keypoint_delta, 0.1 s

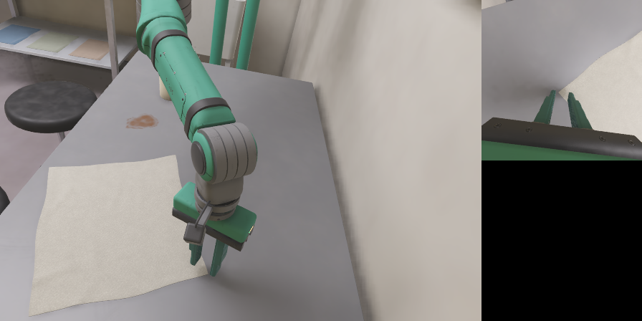R 21 547 337, 0 100 0, -90 0 44, 32. Camera 583, 10 64 76, 99 -16 0

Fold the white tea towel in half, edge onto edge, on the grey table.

R504520498501500499501500499
